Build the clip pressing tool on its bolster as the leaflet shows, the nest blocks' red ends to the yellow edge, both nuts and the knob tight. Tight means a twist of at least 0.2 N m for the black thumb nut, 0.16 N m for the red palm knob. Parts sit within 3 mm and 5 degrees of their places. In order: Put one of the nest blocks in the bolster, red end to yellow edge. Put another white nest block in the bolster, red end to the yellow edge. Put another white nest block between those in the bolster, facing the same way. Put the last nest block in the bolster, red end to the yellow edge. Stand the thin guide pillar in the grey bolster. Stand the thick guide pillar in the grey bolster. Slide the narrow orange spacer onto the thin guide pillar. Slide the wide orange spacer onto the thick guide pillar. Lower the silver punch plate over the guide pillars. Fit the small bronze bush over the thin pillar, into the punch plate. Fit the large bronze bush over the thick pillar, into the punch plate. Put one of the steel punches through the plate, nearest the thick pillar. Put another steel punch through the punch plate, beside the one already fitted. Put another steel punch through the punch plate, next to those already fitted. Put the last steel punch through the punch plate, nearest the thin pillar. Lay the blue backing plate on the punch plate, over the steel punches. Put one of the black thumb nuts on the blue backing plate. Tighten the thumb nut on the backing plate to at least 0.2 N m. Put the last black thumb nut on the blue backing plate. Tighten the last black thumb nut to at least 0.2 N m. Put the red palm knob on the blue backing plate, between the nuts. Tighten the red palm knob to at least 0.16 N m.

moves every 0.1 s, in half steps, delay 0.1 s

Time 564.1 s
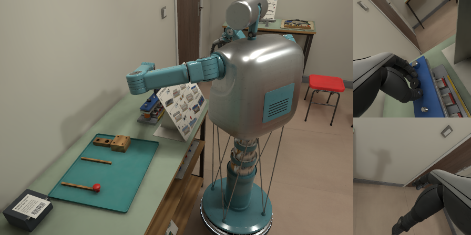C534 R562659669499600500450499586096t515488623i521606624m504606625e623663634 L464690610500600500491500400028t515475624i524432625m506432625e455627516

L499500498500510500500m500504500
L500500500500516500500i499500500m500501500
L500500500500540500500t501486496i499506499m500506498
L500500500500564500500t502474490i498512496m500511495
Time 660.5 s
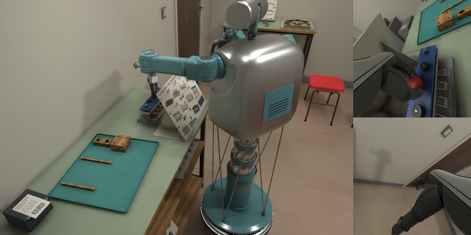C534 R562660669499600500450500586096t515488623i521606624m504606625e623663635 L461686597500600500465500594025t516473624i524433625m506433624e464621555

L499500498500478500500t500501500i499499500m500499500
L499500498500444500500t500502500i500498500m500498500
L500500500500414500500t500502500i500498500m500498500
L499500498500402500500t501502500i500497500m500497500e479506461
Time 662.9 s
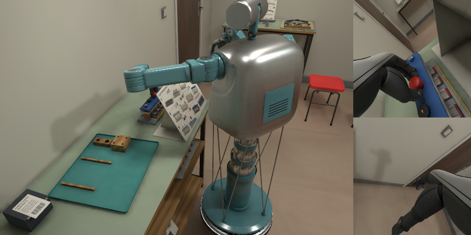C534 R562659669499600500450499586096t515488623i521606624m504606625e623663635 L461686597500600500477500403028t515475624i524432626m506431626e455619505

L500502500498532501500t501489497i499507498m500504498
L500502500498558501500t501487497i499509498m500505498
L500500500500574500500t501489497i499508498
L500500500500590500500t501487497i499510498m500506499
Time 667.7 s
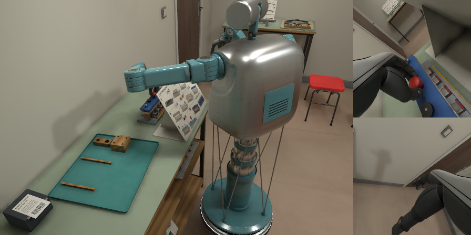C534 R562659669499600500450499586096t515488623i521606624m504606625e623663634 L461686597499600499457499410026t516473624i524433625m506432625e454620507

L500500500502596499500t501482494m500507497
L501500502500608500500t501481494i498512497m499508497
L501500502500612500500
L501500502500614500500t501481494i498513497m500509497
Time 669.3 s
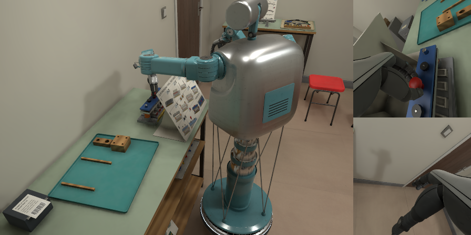C534 R562659669499600500450499586096t515488623i521606624m504606625e623663635 L461686597501600500465500594025t516474624i524434626m506433625e464622555

L500500500500480500500t500501500i500499500m500499500
L500502500500442500500t500501500i500499500m500498500e495502489
L500502500500410500500t501502500i500498500m500498500
L498500501500396500500t501503500i500497500m500497500
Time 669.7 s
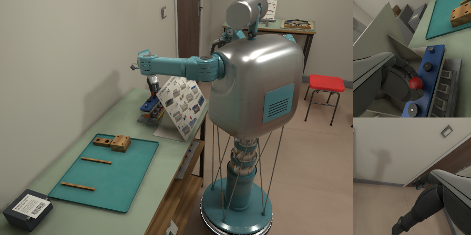C534 R562659669499600500450499586096t515488623i521606624m504606625e623663634 L461686597500600500433500574029t516476625i524432626m506432625e463623552

L500500500500392500500t500504500i500495500m500496500
L500500500500392500500t499503500e468500422
L499500498500394500500t499501500
L499498498502394499500
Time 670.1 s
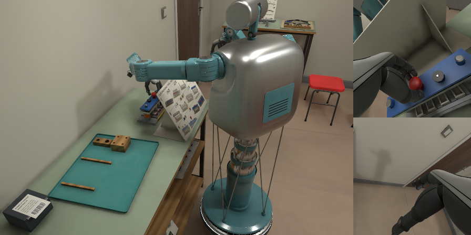C534 R562660669499600500449500586096t515488623i521606624m504606625e623663634 L461686597499600499401499513037t516479625i524428626m506428625e458624542

L502498499503392500500
L502498499503392500500e486484392
L502500499502396499500
L500500500502402499500
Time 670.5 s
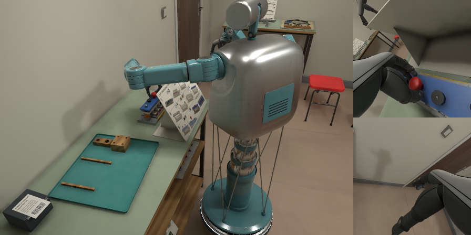C534 R562659669499600500449500586096t515488623i521606624m504606625e623663635 L461686597499600499421499438037t515479625i524427626m506428625e454623520

L500500500503410500500
L502498499503442500500
L503498500502476499500
hold
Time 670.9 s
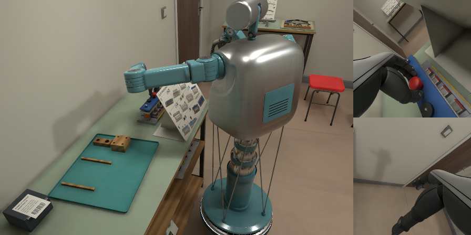C534 R562659669499600500450499586096t515488623i521606624m504606625e623663635 L461686597500600500463500407037t515479625i524427626m506428625e454620507

hold
Lt500497500i500503500m500501500
Lt500494500i500506500m500505500
Lt500494500i500506500
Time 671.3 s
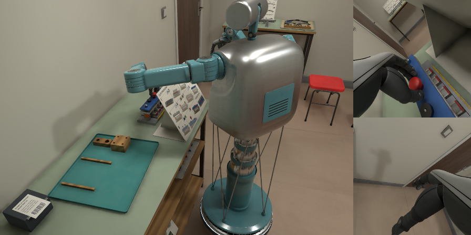C534 R562659669499600500450499586096t515488623i521606624m504606625e623663635 L461686597500600500464500407032t516477625i524430626m506429625e454620507

Lt500495500i500505500m500505500
Lt500494498i499503499m500501499
Lt501484496i499507498m500505498
Lt502479493i498509497m500508496
Li499509497
L500500503501502502500t502479494i499511497m500509497
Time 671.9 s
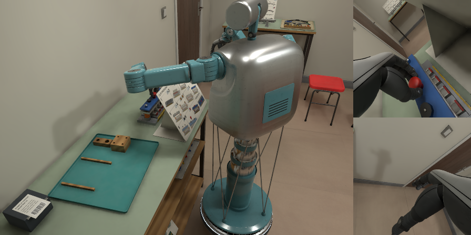C534 R562659669499600500450499586096t515488623i521606624m504606625e623663635 L461686597500600500464500407024t516472624i524434625m506433624e454620506

L498500501500530500500
L498500501500564500500i498511497
L501500502500584500500t501481494i498511497e497510561
L501500502500592500500t500484495i498509498m500507498
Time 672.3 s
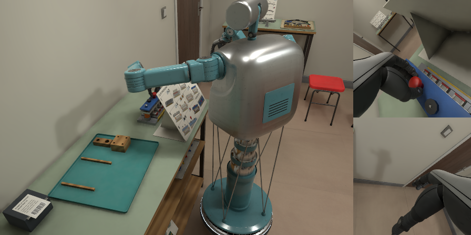C534 R562659669499600500450499586096t515488623i521606624m504606625e623663635 L461686597500600500438500422024t516472624i524434625m506433624e454621510

L501500502500594500500t500485496m500506498
L501500502500594500500t499487496i499508498
L500500500500594500500t497488497m500504499e513504594
L502500499498592501500t494488497i499507498m500503499
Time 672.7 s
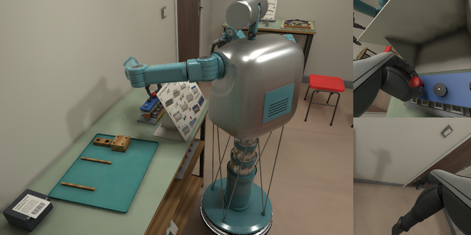C534 R562660669499600500450500586096t515488623i521606624m504606625e623663634 L461686597500600501402500479023t521472624i524433625m506435624e455624527

L502500499498580501500t492489497
L501500502498562501500t491489497
L500500503498552501500t491490497i500503499
L501500504500550503500t490490497m501505499
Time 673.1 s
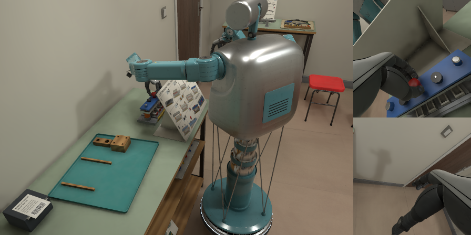C534 R562659669499600500449499586096t515488623i521606624m504606625e623663634 L461686596501600500405501531021t521471624i523437624m506433625e458625542

L503500505500548503500t490491497i500501500e514492537
L503500505500548500500t490492497
L505500507500550500500t490494498
L506500508501550502500t490496499m500504499
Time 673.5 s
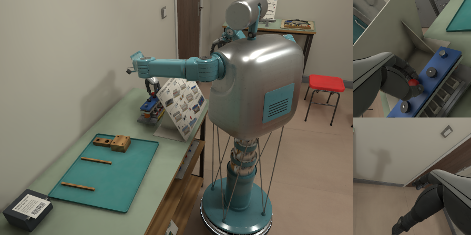C534 R562659669499600500449499586096t515488623i521606624m504606625e623663634 L460686596501600500424501565018t522468623i523438624m507433625e462624550

L506500508501548502500t490497499
L506500508500548500500t490499500i500499500m500502499
L506500508500548500500t490502500
L509500509501550502500t493501500m500503499e506488515
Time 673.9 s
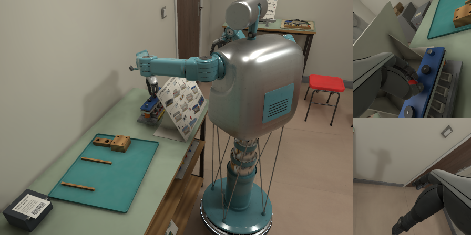C534 R562659669499600500450499586096t515488623i521606624m504606625e623663634 L460686596501600500447501585015t523465623i523438624m507433625e463623553

L510500507501536502500t493503501m500502500
hold
hold
Lt490504501i500500501
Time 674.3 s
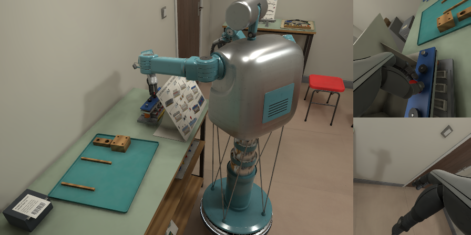C534 R562659669499600500450499586096t515488623i521606624m504606625e623663635 L460686596500600499464500593014t526464623i523437624m507434625e464622555

L507500507502502499500t492505502
Lt492506502i500498501m500499500
L507500507501498502500t491511502i500494500m500496500
L506500505501494502500t490514501i500491500m500493500
L505502504500492500500t491511500i500491500m500494500
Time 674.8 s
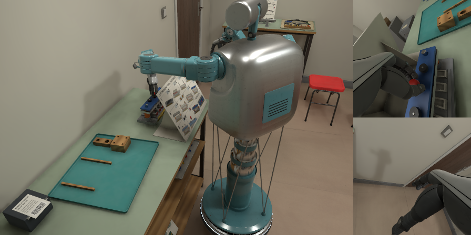C534 R562659669499600500450499586096t515488623i521606624m504606625e623663635 L461686597500600500464500593025t522472625i523433625m507431625e464622555

L500502500500468500500t493507499
L498500501500436500500t497503500
L497500500500416500500t499501500
L499500498500412500500t501499500e481504460
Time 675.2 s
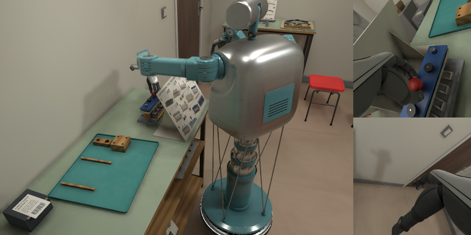C534 R562659669499600500450499586096t515488623i521606624m504606625e623663635 L461686597500600500436500577040t514481624i524426625m507427625e464623554

L499498498500436500500t501499500
L502500499500472500500
hold
hold
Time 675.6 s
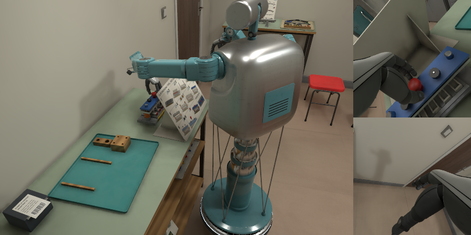C534 R562659669499600500450499586096t515488623i521606624m504606625e623663634 L461686597500600500412500548039t515480624i524426625m507426625e461624547

hold
hold
L500500503t500496500i500504500m500504500
L501500504t500495500i500505500m500505500
Li500505500m500505500
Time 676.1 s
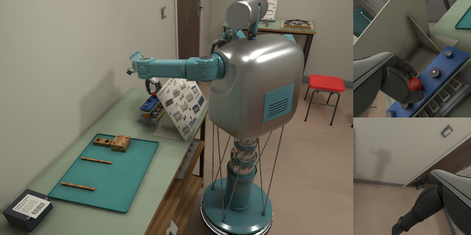C534 R562659669499600500450500586096t515488623i521606624m504606625e623663634 L461686597500600500412500548033t515477624i524429625m507430625e461624548

L500500500500502500500t500496500i500505500m500505500
L500500500500516500500t500496500i500505500m500504500
L500500500500530500500t501494499i500503499m500503499
L501500502500538500500t502479494i499509497m499509496
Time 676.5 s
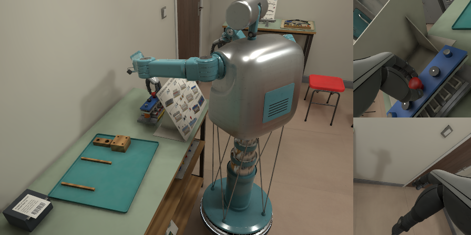C534 R562659669499600500450499586096t515488623i521606624m504606625e623663634 L461686597500600500416500555027t515475625i524433626m507433626e461624549

L500500500500540500500t503467487i498515495m499515493
L500500500500540500500t501469488
L499500498500538500500t499470488i498516495m500515494
L500500497498538501500t496472489m500513495
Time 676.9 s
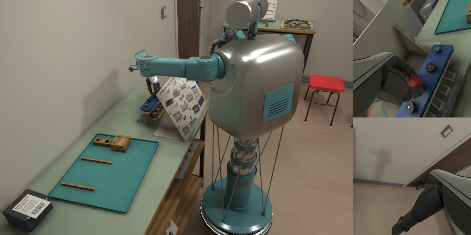C534 R562660669499600500450500586096t515488623i521606624m504606625e623663634 L461686598500600500435500576022t521472624i523434625m506436624e463624553

L500500497500540500500t494474491i499515496m500511496e504488512
L500500500500540500500t491477492i499512497m500509497
L500500500500536500500t490481494i499510498m500507498
L499500498500524500500t488485495i499508498m501505498
